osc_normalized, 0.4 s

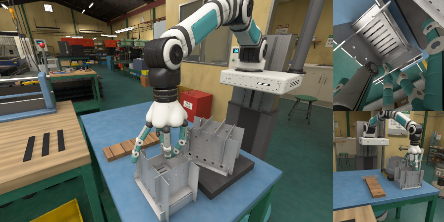R 755 146 161, -1 7 -100, 6 100 7, 0, tips 0 -6 146, 89 -29 145, 6 7 147, -6 7 147, -89 -29 145. Base. Camera 979 422 427, -57 -73 -38, -79 62 0

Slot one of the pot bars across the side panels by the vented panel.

[-0.002, -0.004, -0.084, 0.000, 0.000, 0.000, 1.00, 0.000, 0.000, 0.000, 0.000, 0.000, 0.000, 0.000, 0.000, 0.000, 0.000, 0.000, 0.000, 0.000, 0.000, 0.000, 0.000, 0.000, 0.000]
